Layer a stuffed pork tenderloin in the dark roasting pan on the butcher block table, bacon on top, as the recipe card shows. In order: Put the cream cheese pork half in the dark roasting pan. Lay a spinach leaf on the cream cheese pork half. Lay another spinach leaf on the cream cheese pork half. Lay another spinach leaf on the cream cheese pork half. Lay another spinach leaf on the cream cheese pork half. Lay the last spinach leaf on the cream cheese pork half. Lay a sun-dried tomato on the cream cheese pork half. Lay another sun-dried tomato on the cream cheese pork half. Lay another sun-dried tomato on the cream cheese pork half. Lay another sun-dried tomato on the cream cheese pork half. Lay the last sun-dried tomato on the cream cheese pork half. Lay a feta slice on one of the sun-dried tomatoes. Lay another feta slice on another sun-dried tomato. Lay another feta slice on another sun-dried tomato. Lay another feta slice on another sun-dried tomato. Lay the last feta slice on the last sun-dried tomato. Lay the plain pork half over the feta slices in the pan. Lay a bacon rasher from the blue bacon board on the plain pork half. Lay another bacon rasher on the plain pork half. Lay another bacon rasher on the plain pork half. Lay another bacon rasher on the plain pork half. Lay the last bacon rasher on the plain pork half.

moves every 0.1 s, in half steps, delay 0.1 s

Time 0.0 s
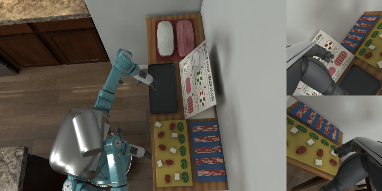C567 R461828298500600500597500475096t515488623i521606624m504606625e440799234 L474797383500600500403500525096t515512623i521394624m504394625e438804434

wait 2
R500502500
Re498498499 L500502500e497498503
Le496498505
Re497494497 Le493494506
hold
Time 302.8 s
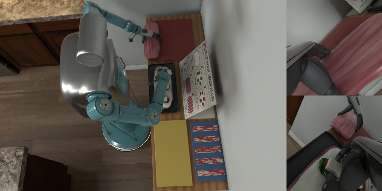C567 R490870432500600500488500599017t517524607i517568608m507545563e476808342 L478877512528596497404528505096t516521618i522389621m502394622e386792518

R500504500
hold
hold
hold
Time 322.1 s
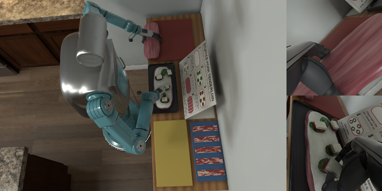C567 R490864397501600500559500581017t517525607i517567608m506545563e458813306 L478877512528596497404528505096t516521618i522389621m502394622e386792518

R504500508500462502500
R504500508500462502500
R504500508500462500500
R504500510500462500500
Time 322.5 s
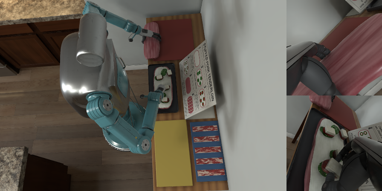C567 R491864399500600500534500594017t517525607i517567608m506545563e466808306 L478877512528596497404528505096t516521618i522389621m502394622e386792518

R502504510500464502500
R502514506500478502500
R502526502502492500500
R500526500
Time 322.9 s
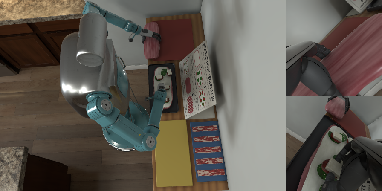C567 R492867400500600500514500599017t517525607i517567608m506545563e470805308 L478877512528596497404528505096t516521618i522389621m502394622e386792518

R500520500
R500514500
R498512500
R494506500
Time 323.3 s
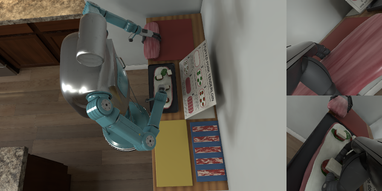C567 R492871400500600500514500599017t517525607i517567608m506545563e470806309 L478877512528596497404528505096t516521618i522389621m502394622e386792518

R490504500
R488504500
R488504498
R490500498
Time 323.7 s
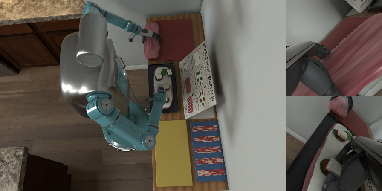C567 R490871401500600501514499599016t517525607i517567608m506545563e469807309 L478877512528596497404528505096t516521618i522389621m502394622e386792518

R494496498
R498490498
R502488498e510490498
R510492500
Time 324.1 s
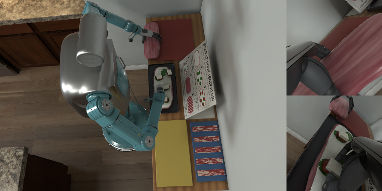C567 R489869400500600500514500599016t517525607i517567608m506545563e469806308 L478877512528596497404528505096t516521618i522389621m502394622e386792518

R516496500
hold
R504498500
hold
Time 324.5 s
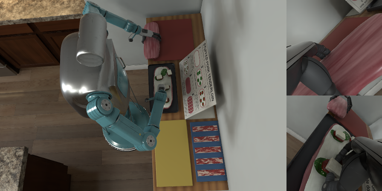C567 R492869401500600500514500599017t517525607i517567608m506545563e471805309 L478877512528596497404528505096t516521618i522389621m502394622e386792518

hold
R494500502500494500500
R490502502500490500500
R494504502500492500500
R498508500
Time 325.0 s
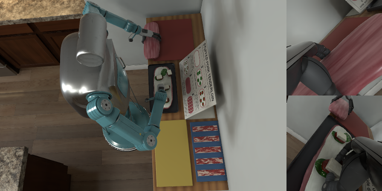C567 R490869401500600500510500600017t517525607i517567608m506545563e471805309 L478877512528596497404528505096t516521618i522389621m502394622e386792518

R498510500
R498510500
R500506500
R500504498
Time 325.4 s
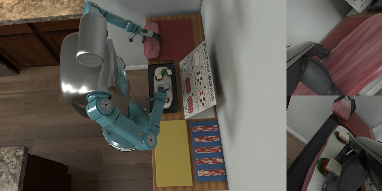C567 R490871401500600500509500600017t517525607i517567608m506545563e471805310 L478877512528596497404528505096t516521618i522389621m502394622e386792518

R500504498
R502504498
R504504498
R504504498
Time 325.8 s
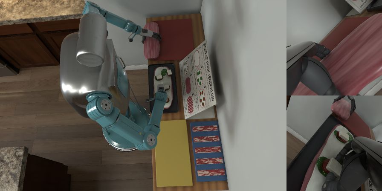C567 R491871401500600500509500600016t517525607i517567608m506545563e471805310 L478877512528596497404528505096t516521618i522389621m502394622e386792518

R504504498
hold
hold
hold
R498498498
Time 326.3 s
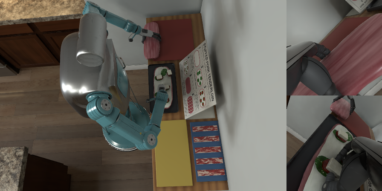C567 R492871401500600500509500600016t517525607i517567608m506545563e472805310 L478877512528596497404528505096t516521618i522389621m502394622e386792518

R498494498
R500490500
R500490500
R494494500t499505498
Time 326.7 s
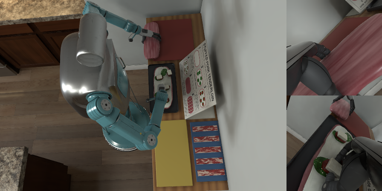C567 R491869401500600500509500600016t517525607i517567608m506545563e472805310 L478877512528596497404528505096t516521618i522389621m502394622e386792518

R490498498
R492502498
R496506500
R498508500
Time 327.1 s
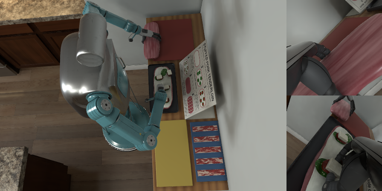C567 R490869401500600500509500600016t517525607i517567608m506545563e471805309 L478877512528596497404528505096t516521618i522389621m502394622e386792518

R500508500
R500506500
R500504500
hold
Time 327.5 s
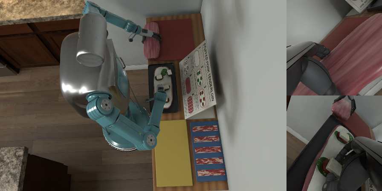C567 R490871401500600500509500600016t516525607i517567608m506545563e471805310 L478877512528596497404528505096t516521618i522389621m502394622e386792518

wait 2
Rt500502499i501497499
Rt501500500i500499500
Rt500499500i500501500
Rt500498500i500502500
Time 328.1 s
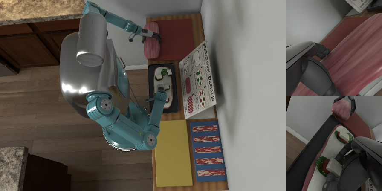C567 R490871401500600500509500600017t517525607i517568608m506545563e471805310 L478877512528596497404528505096t516521618i522389621m502394622e386792518

Rt499497500i499503500
Rt499496500i499503500
Rt499494500i499507499m500499504
Rm500500506
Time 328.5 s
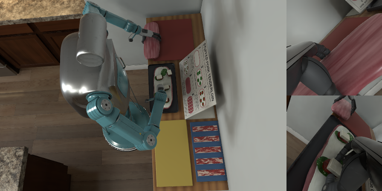C567 R490871401500600500509500600021t516522607i517571608m506545563e471806310 L478877512528596497404528505096t516521618i522389621m502394622e386792518

Rt500497500m500500506
Rm500500506
Rm500499505
hold
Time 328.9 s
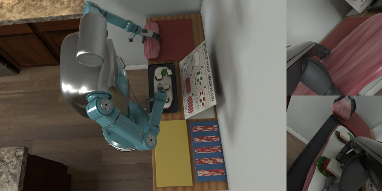C567 R490871401500600500509500600028t516517607i516576607m506544571e471806310 L478877512528596497404528505096t516521618i522389621m502394622e386792518

R500492500m500500502
R500476500
R502466504500504500500
R508466512500512500500
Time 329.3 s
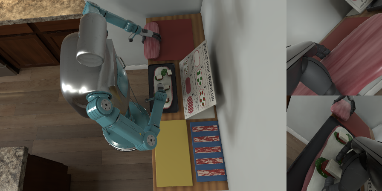C567 R490869401500600500509500600028t516517607i516576607m506544574e471805309 L478877512528596497404528505096t516521618i522389621m502394622e386792518

R512474522500522500500
R514488532500532500500
R515498538500538500500
R515500538500540500500
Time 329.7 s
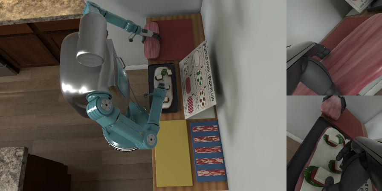C567 R493863406500600500527500596028t516517607i516576607m506544574e470809314 L478877512528596497404528505096t516521618i522389621m502394622e386792518

R517500536500540500500
R517500536500540500500
R515500538500540498500
R513498538500540498500
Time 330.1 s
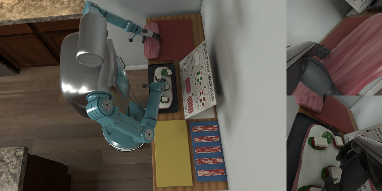C567 R496863415499600500554500584028t516517607i516576607m506544574e466815325 L478877512528596497404528505096t516521618i522389621m502394622e386792518

R515500538500538498500
R515502538500538500500
R517500538500540500500
R515500536500540498500e489506564
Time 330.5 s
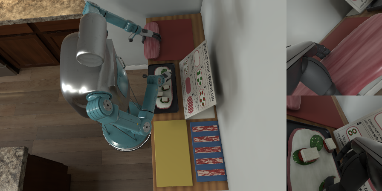C567 R500864423499600500576500565028t516517607i516576607m506544574e462819338 L478877512528596497404528505096t516521618i522389621m502394622e386792518

R515500536500538498500
R517500538500538498500
R517500538500540500500e505486568
R515500538500540500500e521472564
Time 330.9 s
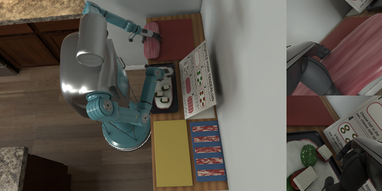C567 R503864431500600500592500540028t516517607i516576607m506544574e461818352 L478877512528596497404528505096t516521618i522389621m502394622e386792518

R517500536500538498500e523468562
R515500534500536498500e515468564
R512500526500528500500e507474552
Re504486526
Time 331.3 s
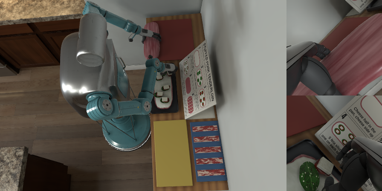C567 R507864439500600500599500513028t516517607i516576607m506544574e465811364 L478877512528596497404528505096t516521618i522389621m502394622e385792518

R500500502
hold
hold
R500512500500508500500
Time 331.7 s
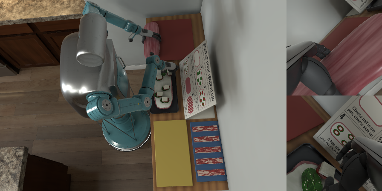C567 R507864439500600500599500510028t516517607i516576607m506544574e465811365 L478877512528596497404528505096t516521618i522389621m502394622e386792518

R498524500500514500500e496494518
R498530502500510500500e504490514
R500530500e508490508
R500524498e508494504
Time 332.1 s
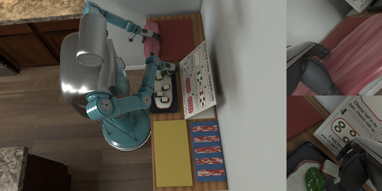C567 R507869440500600500600500504028t516517607i516576607m506544574e465809368 L478877512528596497404528505096t516521618i522389621m502394622e385792518

R500516498e506494502
Re504496502
R498504500500500500500
hold
